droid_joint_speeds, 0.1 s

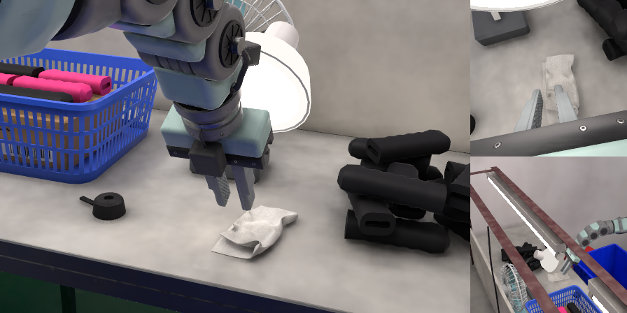R joints 6 2 25 20 52 -20 -9, 600 -280 61, 49 -9 -86, -9 -99 6, 22. Torso joints 371. Camera 48 -402 355, 90 20 -39, 25 -97 6

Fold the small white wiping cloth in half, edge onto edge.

[-0.05, 0.03, -0.07, -0.10, 0.00, 0.05, -0.10, 0.80, 0.000]
